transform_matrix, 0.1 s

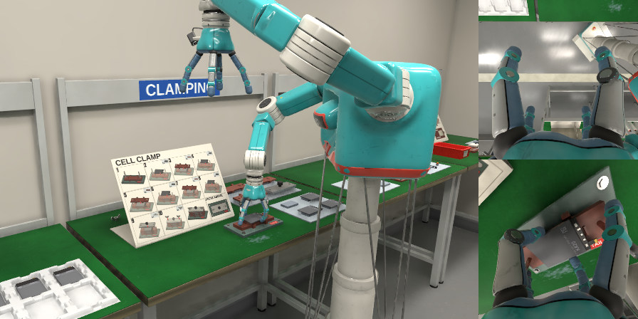R 347 -147 38, 0 0 -100, -85 53 0, 58, tips 0 -35 123, 83 0 118, 0 36 123, -83 0 119. L 427 335 538, 0 0 -100, 0 -100 0, 126, tips 0 73 123, 73 0 123, 0 -73 123, -73 0 123. Base. Camera 313 1237 614, 6 -97 -25, -100 -7 2
right matrix: -0.532 -0.847 -0.003 0.347 -0.847 0.532 -0.004 -0.147 0.005 0.000 -1.000 0.038; gripper: 0.058; thumb: 0.000 -0.035 0.123; index: 0.083 0.000 0.118; middle: 0.000 0.036 0.123; ring: -0.083 0.000 0.119
left matrix: 1.000 0.000 -0.002 0.427 0.000 -1.000 0.000 0.335 -0.002 0.000 -1.000 0.538; gripper: 0.126; thumb: 0.000 0.073 0.123; index: 0.073 0.000 0.123; middle: 0.000 -0.073 0.123; ring: -0.073 0.000 0.123
base: 0.000 0.000 0.000

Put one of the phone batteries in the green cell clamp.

right matrix: -0.532 -0.847 -0.003 0.346 -0.847 0.532 -0.004 -0.146 0.005 0.000 -1.000 0.036; gripper: 0.043; thumb: 0.000 -0.030 0.122; middle: 0.000 0.029 0.122
left matrix: 1.000 -0.001 -0.001 0.427 -0.001 -1.000 -0.001 0.335 -0.001 0.001 -1.000 0.538
